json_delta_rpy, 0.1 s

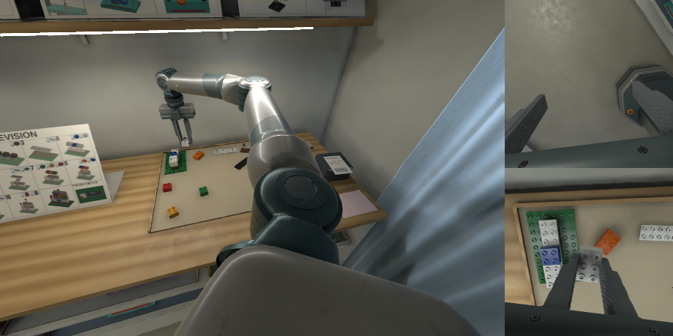R 581 -667 117, -1 1 -100, -93 -37 0, 31. L 495 489 425, 0 0 -100, 0 -100 0, 128. Base. Head -72 41. Camera 79 -81 579, 22 -72 -66, -95 -30 0

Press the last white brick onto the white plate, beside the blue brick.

{"right": {"position": {"x": 16.2, "y": 1.9, "z": -5.7}, "rotation": {"roll": -0.1, "pitch": -0.1, "yaw": 2.6}, "grip": 0.00}, "left": {"position": {"x": 0.3, "y": 0.3, "z": -0.2}}}
